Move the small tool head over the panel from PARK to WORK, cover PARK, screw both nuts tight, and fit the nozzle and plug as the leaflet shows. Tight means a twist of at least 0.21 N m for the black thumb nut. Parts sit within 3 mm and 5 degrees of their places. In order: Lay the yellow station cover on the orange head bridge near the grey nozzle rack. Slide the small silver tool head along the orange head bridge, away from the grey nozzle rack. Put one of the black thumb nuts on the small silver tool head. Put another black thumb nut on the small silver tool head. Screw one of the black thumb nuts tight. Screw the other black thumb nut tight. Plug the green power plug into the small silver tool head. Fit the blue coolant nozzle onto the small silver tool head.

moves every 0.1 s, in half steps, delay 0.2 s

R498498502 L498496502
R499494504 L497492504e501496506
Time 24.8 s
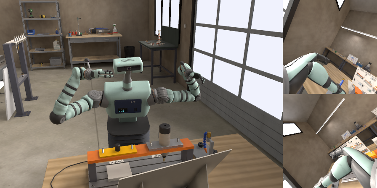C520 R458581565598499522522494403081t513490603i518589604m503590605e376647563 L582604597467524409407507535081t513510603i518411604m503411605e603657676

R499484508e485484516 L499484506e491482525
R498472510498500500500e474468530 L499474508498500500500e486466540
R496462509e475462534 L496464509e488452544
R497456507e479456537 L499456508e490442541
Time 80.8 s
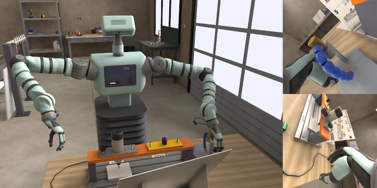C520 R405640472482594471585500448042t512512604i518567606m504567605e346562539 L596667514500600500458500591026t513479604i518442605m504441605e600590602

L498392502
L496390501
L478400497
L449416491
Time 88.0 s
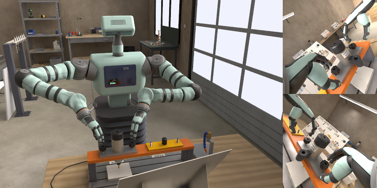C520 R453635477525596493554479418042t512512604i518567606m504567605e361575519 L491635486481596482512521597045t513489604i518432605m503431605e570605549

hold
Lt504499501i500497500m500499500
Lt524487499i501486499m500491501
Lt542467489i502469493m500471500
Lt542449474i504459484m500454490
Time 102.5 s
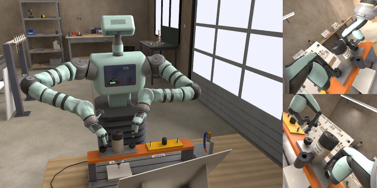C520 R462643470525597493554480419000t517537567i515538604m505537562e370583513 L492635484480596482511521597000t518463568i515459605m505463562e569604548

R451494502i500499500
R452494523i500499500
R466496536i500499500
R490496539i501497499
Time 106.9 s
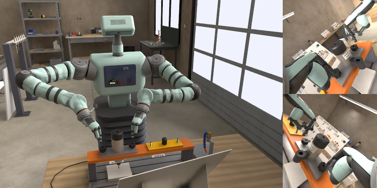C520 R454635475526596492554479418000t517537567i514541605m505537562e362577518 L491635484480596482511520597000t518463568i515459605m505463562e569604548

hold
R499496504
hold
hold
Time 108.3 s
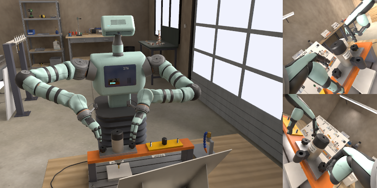C520 R454635475525596492554479418000t517537567i514541605m505537562e362577518 L491635484480596482511521597081t513507604i517412605m503414605e569604548

hold
Rt500500507i499507502m500500504
Rt499493525i499523504m499503519
Rt497472536i500537502m498521536
Rt496457529i502540498m498541537
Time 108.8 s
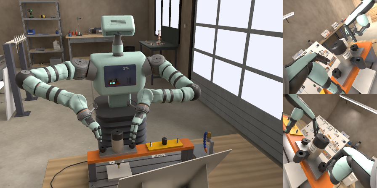C520 R454635475525596492554479418000t517537575i513548607m505536568e362577518 L491635484480596482511521597081t512510603i518411604m503410606e569604548

Rt497460514i505529496m499549524
Rt498473501m500536508
Rm500519500
hold
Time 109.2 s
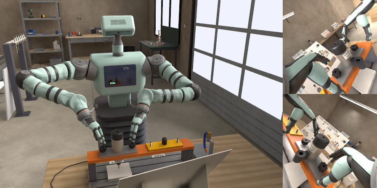C520 R454635475525596492554479418077t513495604i517586605m503583606e362577518 L491635484480596482511521597081t512510603i518411604m503410606e569604548

Ri500503499m500502500
hold
hold
hold
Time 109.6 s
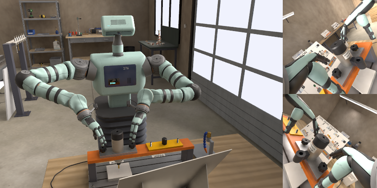C520 R454635475525596492554479418081t513490603i518588605m503590605e362577518 L491635484480596482511521597081t512510603i518411604m503410606e569604548

R504500499505496505500t500507501i500497501m500497500 L500498502502492500500t500493501i500503501m500503500
R508502493509492508500t500513501i500491501m500491500 L498500500504484499500t500488501i500508501m500508500
R512504490512488513500t500515501i500488501m500488500 L499500496508476500500t500485501i500511501m500512500
R515506489515486515500t500513500i500489500m500488500 L497500493510470500500t500488500i500512500m500511500
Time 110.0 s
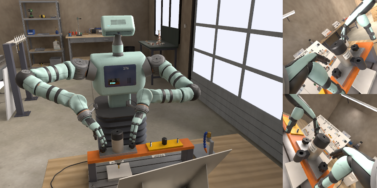C520 R455636474523597496557484420078t513495604i518585605m503586605e364575517 L490635484481597482506519598078t513505604i517414605m503413606e567605547

R513508488515486515500t500510500i500490499m500488500 L497500493510466500500t500489500i500511500m500511500
R510514492512490513500i500491500m500489500 L497500495510466500500t500494500i500510500m500511500
R507522497507494508500t500510500i500496500m500497500e524502485 L497500495510466500500t500496500i500504500m500505500
R502526500t501523496i500488499m500494499e514510491 L497500495510466500500i500504500m500505500e462492478
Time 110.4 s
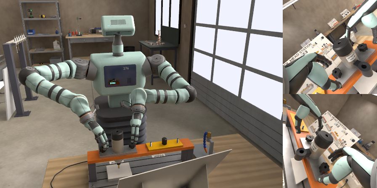C520 R457639472512599508566499425049t513509604i518571605m503571605e371571512 L490636482484598486482511598050t513491605i517429606m503427606e560606542

R500516502t500504500i500497500m500498500e507510495 L495500495509468498500t501492499m500501499
Rt500494500i500499500 L495500495509468498500t500499500m500502500
Rt500489501i500504500 L497504495508470500500t500492499i500506499m500504499
L501510496508476502500t500503500i501500500m500501500
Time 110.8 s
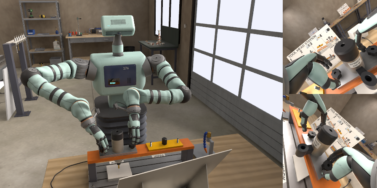C520 R457643472511599509566500425036t513518604i518565605m503567605e373572511 L489637480488599490458504590042t513486604i517432606m503431605e552604538

R503498503t500497500 L502520498504486501500i500499500
L502528500
L502520502500500500500
hold
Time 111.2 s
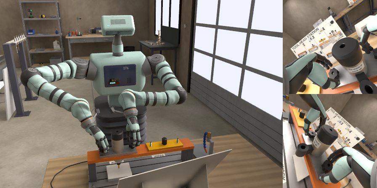C520 R457643472510599509566500425044t513511604i518567605m503568605e373572511 L489642479488599492447500585043t513488604i518433605m503433605e548606537

L501498504500500500500
hold
Rt500503500i500497500m500497500 Lt500497500i500503500m500503500
Rt500505500i500495500m500495500 Lt500495500i500505500m500505500
Rt500505500m500495500 Li500505500
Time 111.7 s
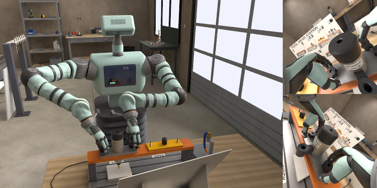C520 R457643472511599509566500425044t513511604i518567605m503567605e373572511 L489643479488599493447500585043t513488604i517433605m503433605e548607538

Rt500505500i500495500m500495500 Lt500495500i500505500m500505500
Rt500504500i500496500m500495500 Li500505500m500505500
Rt500504500i500496500m500495500 Lt500497500i500505500m500505500
Rt500504500i500501500m500495500 Lt500497500i500501500m500505500
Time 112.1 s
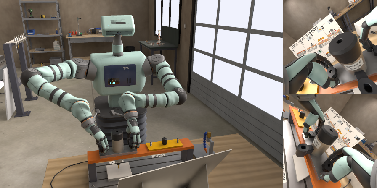C520 R457643472511599509566500425032t513517604i518561605m503561605e373572511 L489643479488599493447500585032t513483604i517439606m503439605e548607538

Rt500504500i500501500m501500500 Lt500497500m500499500
Rt500504500m500501500 Lt500496500i500499500
Rt500507499i500495500m500496499
Rt501519494i499486497m500490497 Lt500496500
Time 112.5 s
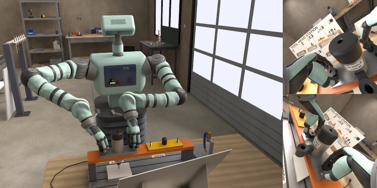C520 R457643472510599509566500425028t513520605i518562605m504560606e373572511 L489643479488599493447500585028t513480604i518439606m503440605e548607538

Rt502523492i499483495m500488496 Lt501483495i500515496m500508498
Rt503527489i499481494m500488495 Lt504466484i499527490m501515495
Rt504531486i500479492m501487494 Lt507455471i499535483m501519492
Rt504533485i500478492m501486495 Li499533484
Rt505537481i499474490m501485494 Lt507456471i499534483m501519492
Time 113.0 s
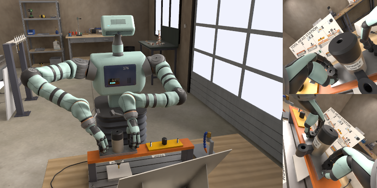C520 R457643472511599509566500425023t513522604i517559605m503557605e373572511 L489643479488599493447500585023t513477604i517441605m503441605e548607538

Rt504534483i498476491m500486495
Rt504532485i499478492
Rt505537481i502474490m501484494
Rt506540477i501471488m502483493
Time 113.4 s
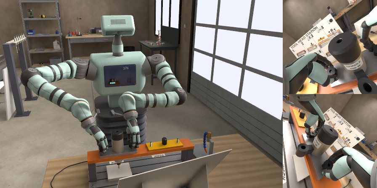C520 R457643472511599509567500425023t512523604i515559605m502558605e373572511 L489643479488599493447500585022t514476604i519442605m503441605e548607538

hold
hold
Rt507543472i501469485m501481491 L502494500
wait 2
R502496502500510500500 L502494502500514500500
R502496502500522500500 L502494500500530500500
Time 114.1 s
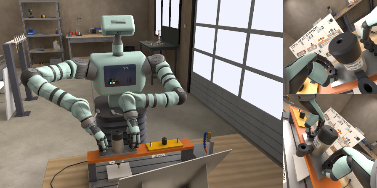C520 R457643472511599509567500425022t512523604i517559605m502557605e373572511 L489643479488599493447500585022t513477604i519443605m503442605e548607538

R502496502500526500500 L502494500498536500500
R502496502500526500500 L502494502498536500500
R500496502500526500500 L500494502500536500500
R498496502500526500500 L500494502500536502500t503455470m501516493
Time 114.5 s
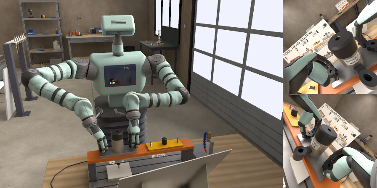C520 R457643472512599508553500415022t508523603i517558605m502558605e373574511 L489643479487599496469500595022t516477604i519443605m503443605e553606540

R498496502500526502500 L500494502500536502500
R498496502500528502500t514544472i499471486 L500494502500536500500
R498496502498528500500 L500494502500536500500
R498496502498526500500 L500494502500536500500
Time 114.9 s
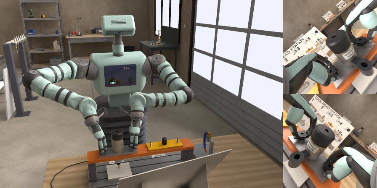C520 R458643472513599505535501406022t505523603i518557604m503558605e375575510 L489643479486599499496500600021t517477604i518442605m502444604e558606542

R498496502500526500500t517544472i498473487 L500494502500536500500
R498496502500526500500 L500494502500536502500
R498496502500524500500t519543472i497472486 L498494502500532502500
R498496502500522500500 L497494503500528500500t498456470
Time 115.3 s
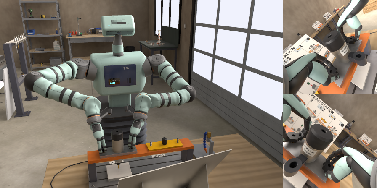C520 R458643472514599502517500401021t504524603i519556604m502558605e378576508 L490643479487599503522500597020t520476604i518442605m501445604e562605543

R498496502500520500500e518496492 L497494503500526500500
R498496502500516500500t520544471 L497494503502522500500
R500496502500514502500 L497494503502520500500t496456471m503514494
R500496502500512502500t521544471 L499492504500518500500
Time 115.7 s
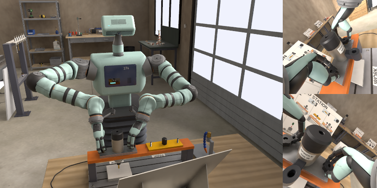C520 R458643472514599501503500400020t504524603i520556604m502558605e380575507 L490643479487599505540500592020t521476604i518442605m501445604e563604544

R498496502500508500500 Lt495456471
hold
R500496502t521544470i497471485 Lt495457471i498530484m502516493
hold
